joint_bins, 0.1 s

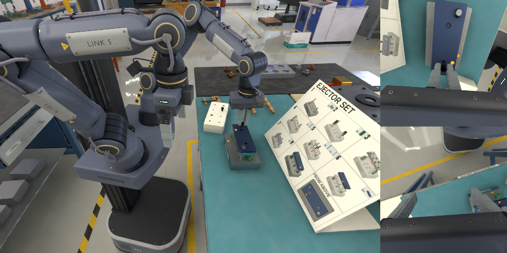R joints -18 -10 -1 103 -19 93 17, 302 -243 280, 0 0 -100, 0 100 0, 110. L joints -18 40 17 82 -29 73 150, 481 16 133, 0 0 -100, -96 -27 0, 12. Torso joints 480. Base. Camera 433 -616 589, -19 76 -62, 97 22 -2

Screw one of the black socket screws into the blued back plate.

128 128 128 128 128 128 128 255 128 129 128 126 128 128 128 0 128 128 128 128
